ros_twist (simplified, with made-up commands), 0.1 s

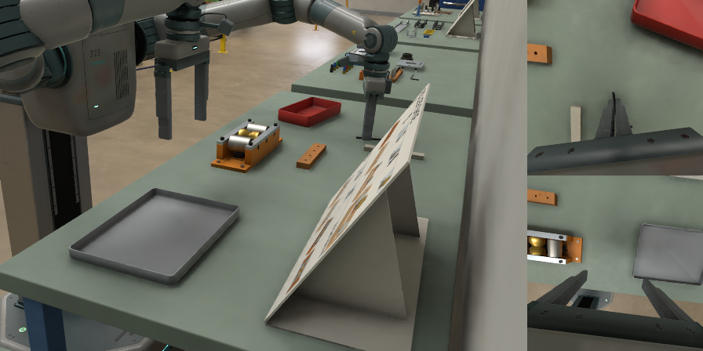R 472 -223 140, 0 0 -100, 0 -100 0, 128. L 751 288 12, 0 0 -100, -26 97 0, 5. Base. Camera 986 -1111 467, -33 86 -39, 93 38 5

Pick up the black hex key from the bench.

right_twist: {linear: {x: 0.029, y: 0.106, z: 0.029}, angular: {x: 0.31, y: -0.01, z: 0.00}}
right_gripper: {position: 0.088}
left_twist: {linear: {x: 0.001, y: 0.000, z: 0.089}, angular: {x: 0.00, y: 0.00, z: 0.00}}
left_gripper: {position: 0.000}
cmd_vel: {linear: {x: 0.000, y: 0.000}, angular: {z: 0.00}}
